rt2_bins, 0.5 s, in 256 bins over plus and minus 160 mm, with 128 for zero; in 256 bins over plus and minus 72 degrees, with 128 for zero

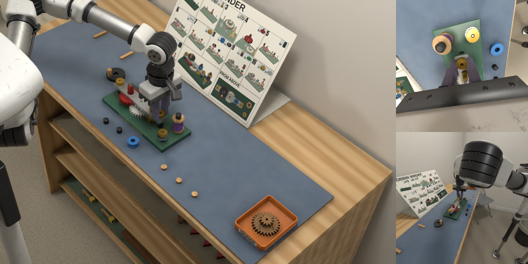R 638 -81 78, 0 0 -100, -100 4 0, 22. Base. Camera -184 -929 1235, 53 45 -72, 69 -72 5

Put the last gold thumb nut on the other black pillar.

0 128 128 128 128 128 67 218 128 128 128
